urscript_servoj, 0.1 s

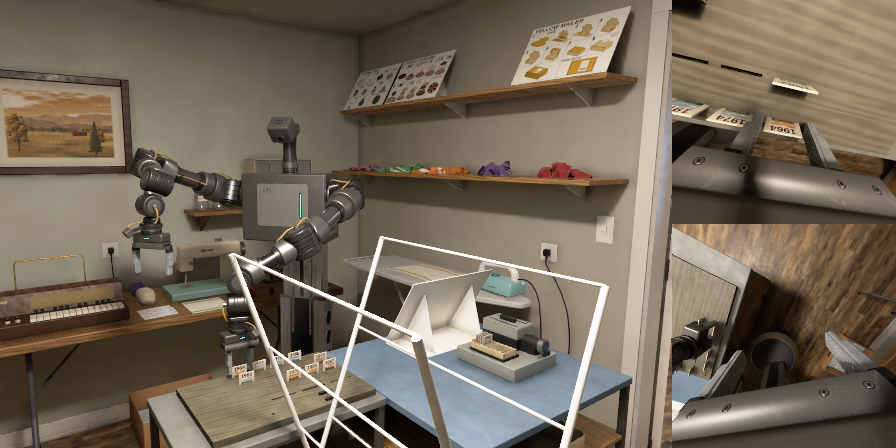R joints 113 27 -118 88 -73 21 150, 580 -256 1146, 0 0 -100, 0 -100 0, 110. L joints 73 -5 -111 49 -64 -1 18, 566 40 848, 1 0 -100, 78 -63 1, 56. Torso joints 872. Base. Camera 1836 760 1502, -94 -30 -14, -30 95 0
servoj([1.9658, 0.4689, -2.0611, 1.5435, -1.2768, 0.3595, 2.6119]) # right
rq_move(0) # right
servoj([1.2701, -0.0847, -1.9432, 0.8487, -1.1091, -0.0099, 0.3065]) # left
rq_move(125) # left
set_torso([0.872])
set_base([0.000, 0.000, 0.0000])

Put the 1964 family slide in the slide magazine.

servoj([1.2697, -0.0865, -1.9439, 0.8453, -1.1092, -0.0083, 0.3051]) # left
rq_move(148) # left
set_base([0.000, 0.000, -0.0002])
